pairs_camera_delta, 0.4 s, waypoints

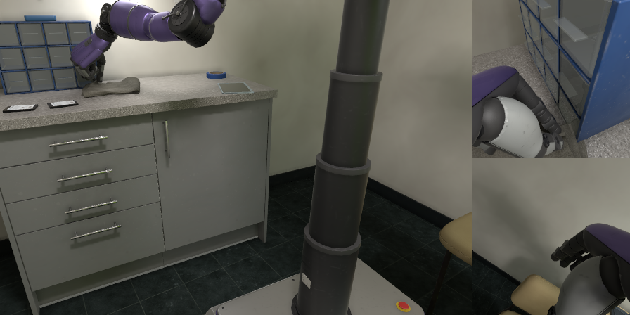R 845 -572 1108, 0 92 39, 89 -18 43, 168, tips 26 -18 216, 37 182 218, 7 183 219, -22 184 213, -49 181 180. L -660 -373 1572, -5 60 80, 91 -29 28, 0, tips 24 -69 218, 29 -94 221, 11 -79 110, -18 -75 98, -39 -73 89. Camera 1231, 0 -92 -39

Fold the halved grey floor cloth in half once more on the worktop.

R: position x=+0 y=+0 z=+0 | L: position x=+0 y=+0 z=+1 rotation rx=+0.0 ry=+0.0 rz=+0.0 thumb thumb_x=+6 thumb_y=-38 thumb_z=-15 index index_x=+6 index_y=+38 index_z=-17 middle middle_x=+0 middle_y=+0 middle_z=+0 ring ring_x=+0 ring_y=-1 ring_z=+0 little little_x=+1 little_y=+0 little_z=+0
